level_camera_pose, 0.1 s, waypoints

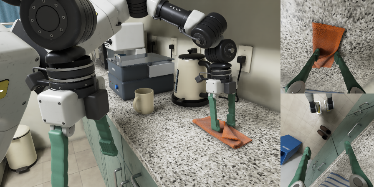R -99 245 278, 0 100 0, 35 0 94, 124. L 270 361 627, 7 99 -16, 91 0 42, 53. Camera 1289, -2 35 94, 100 5 0
R475561320500600500535500594124 L568590407507599484591500542053

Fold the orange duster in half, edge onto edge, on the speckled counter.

L568590407507599484591500542070
